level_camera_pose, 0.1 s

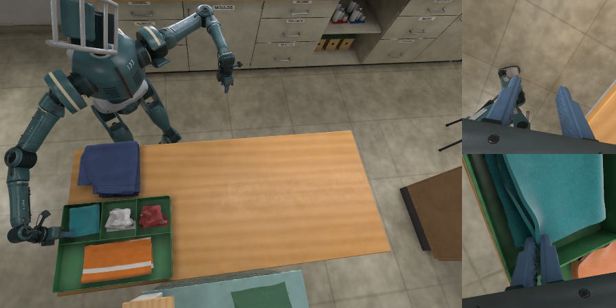R -642 1279 105, 41 91 6, 90 -42 14, 6. L 58 1147 873, 0 100 -1, 35 -1 -94, 44. Base. Camera 1323, 7 92 38, 100 -8 0
R339820276541591506590458514006 L515787468500600499535499406044 B500500500

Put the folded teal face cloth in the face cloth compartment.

R339820277542591506590458514007
